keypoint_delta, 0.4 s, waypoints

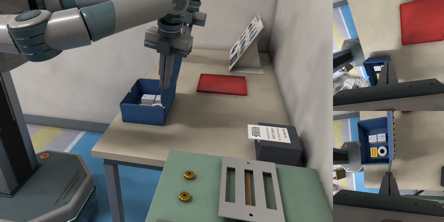R -9 348 779, -9 98 16, 91 15 -38, 2. L 62 347 1083, -17 98 -10, 97 15 -20, 2. Base. Camera 1313, 0 50 87, 100 1 0

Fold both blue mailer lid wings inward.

R488498508505500502507501488 L483497502513502503503501492
